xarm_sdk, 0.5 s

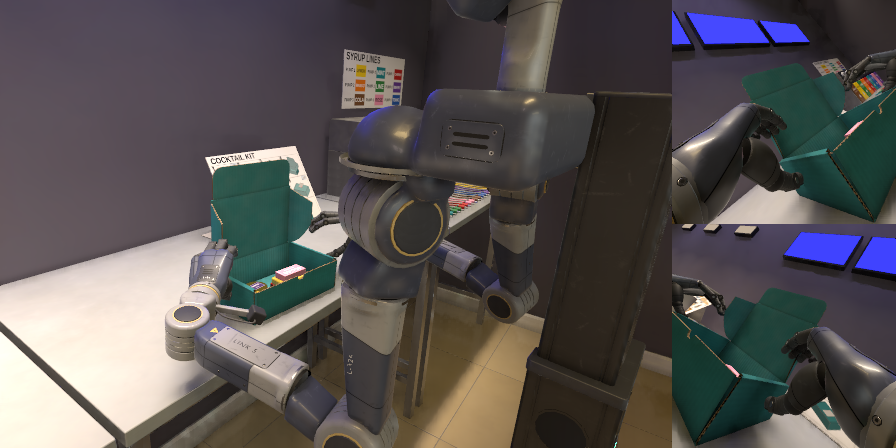R 516 -146 985, 57 64 -52, 35 38 86, 70, tips 15 4 124, 21 89 125, 4 89 125, -13 90 121, -28 92 108. L 516 139 985, 58 -63 -52, -35 38 -86, 70, tips 15 -4 124, 21 -89 126, 4 -90 125, -13 -90 122, -27 -90 109. Base. Camera -174 609 1368, 62 -72 -31, -75 -66 4
right.set_servo_cartesian([515.9, -145.8, 984.9, 121.1, -0.1, 137.9])
right.set_gripper_position(621)
right.move_thumb(14.6, 4.1, 124.5)
right.move_index(21.2, 89.5, 125.3)
right.move_middle(4.0, 89.2, 125.4)
right.move_ring(-12.5, 89.6, 121.3)
right.move_little(-27.9, 91.8, 108.4)
left.set_servo_cartesian([516.0, 138.5, 985.1, -121.1, -0.1, -137.1])
left.set_gripper_position(621)
left.move_thumb(14.8, -4.4, 124.2)
left.move_index(21.0, -89.5, 125.7)
left.move_middle(3.9, -89.5, 125.3)
left.move_ring(-12.5, -89.5, 121.5)
left.move_little(-26.9, -89.9, 108.9)
base.move(0.0, 0.0, 0.0)

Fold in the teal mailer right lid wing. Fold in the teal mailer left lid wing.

right.set_servo_cartesian([495.3, -157.0, 1007.7, 122.1, -0.2, 136.5])
right.set_gripper_position(624)
right.move_thumb(14.7, 4.2, 124.5)
right.move_index(21.3, 90.1, 125.3)
right.move_middle(4.0, 89.1, 125.4)
right.move_ring(-12.5, 90.6, 122.3)
right.move_little(-27.7, 91.9, 108.2)
left.set_servo_cartesian([515.8, 182.4, 996.7, -122.3, -4.8, -139.2])
left.set_gripper_position(582)
left.move_thumb(14.8, -8.2, 124.2)
left.move_index(21.0, -88.1, 125.7)
left.move_middle(3.9, -88.0, 125.3)
left.move_ring(-12.6, -87.6, 121.5)
left.move_little(-27.8, -89.8, 108.8)
base.move(0.1, -0.1, 0.0)
